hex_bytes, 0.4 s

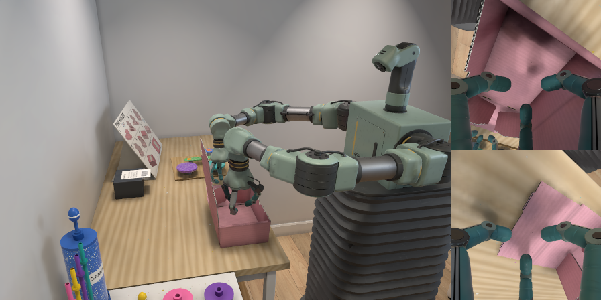R -16 647 1237, 4 98 -20, 19 -21 -96, 44, tips 0 -29 133, 26 15 133, -26 15 133. L 38 584 942, -1 100 8, -33 7 -94, 43, tips 0 30 133, 26 -15 132, -25 -14 132. Base. Camera 677, 0 38 93, 100 1 0

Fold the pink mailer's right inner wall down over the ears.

800800800800800800B1380080080080080080080080080078A75FAA177F873C95B12800800800800800800800800800800800800
